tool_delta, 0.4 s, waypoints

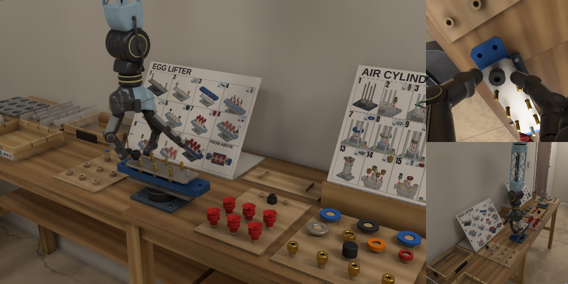R -207 483 1185, 0 100 -1, 92 0 40, 41, tips 0 -34 176, 30 121 160, 0 31 178, -30 122 159. Base. Camera 1381, 0 36 93, 100 1 0

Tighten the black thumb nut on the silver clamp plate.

R500501500500500500485t500508500i500505495m500492500r500503497 B500500500
